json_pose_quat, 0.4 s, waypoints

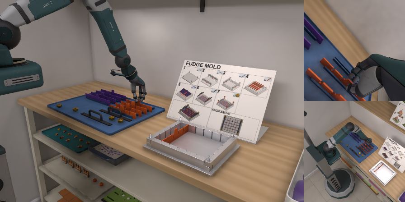R 616 -111 904, -10 -12 -99, 99 -2 -10, 12, tips 15 33 124, 24 61 125, 6 60 126. Base. Camera -267 -925 1309, 73 60 -33, 63 -77 0
{"arm": {"position": [0.616, -0.111, 0.904], "rotation": [0.008, 0.710, 0.700, -0.079], "gripper": 0.012, "thumb": [0.015, 0.033, 0.124], "index": [0.024, 0.061, 0.125], "middle": [0.006, 0.060, 0.126]}, "base": [0.000, 0.000, 0.000]}

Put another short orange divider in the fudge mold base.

{"arm": {"position": [0.616, -0.111, 0.888], "rotation": [0.008, 0.710, 0.700, -0.078], "gripper": 0.001, "thumb": [0.015, 0.038, 0.124], "index": [0.024, 0.056, 0.125], "middle": [0.006, 0.054, 0.126]}}
